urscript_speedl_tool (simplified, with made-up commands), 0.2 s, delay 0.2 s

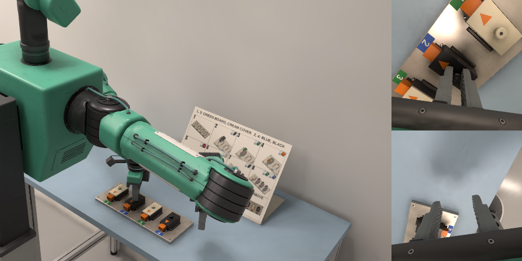R 102 991 1184, 0 100 1, -13 1 -99, 45. L -126 1073 1393, -1 100 1, 10 -1 100, 13. Base. Camera 1126, 4 49 87, 100 -8 0

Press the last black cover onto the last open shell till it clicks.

right: speedl(in_tool([0.000, 0.000, 0.000, 0.00, 0.00, 0.00]), a=5)
right: rq_move(150)
left: speedl(in_tool([0.004, -0.002, -0.054, 0.00, 0.00, 0.00]), a=5)
left: rq_move(194)
set_base([0.000, 0.000, 0.00])
